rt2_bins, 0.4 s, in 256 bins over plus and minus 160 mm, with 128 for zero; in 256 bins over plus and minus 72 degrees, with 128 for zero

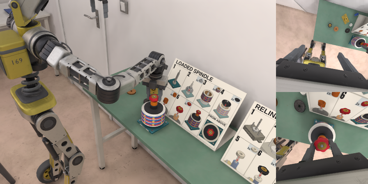R 409 -455 168, 0 0 -100, 49 -87 0, 47. L 404 -12 471, 0 0 -100, 0 -100 0, 110. Base. Camera -264 -1153 893, 51 63 -58, 78 -63 0

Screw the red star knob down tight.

0 128 128 129 128 128 128 114 128 128 128 128 128 128 0 128 128 128
